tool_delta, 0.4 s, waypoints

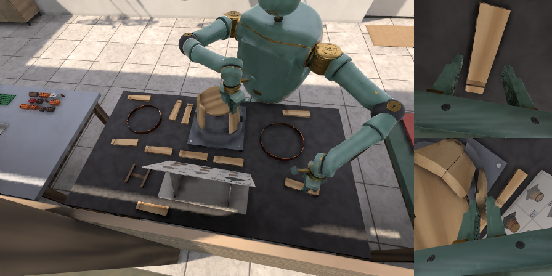R 70 693 571, 5 100 -8, 58 -9 -81, 11. L 382 891 294, 0 100 1, 36 -1 93, 56. Base. Camera 943, -5 85 53, 100 6 0

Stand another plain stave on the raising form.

R501489505500500502489 L501500518500500500500
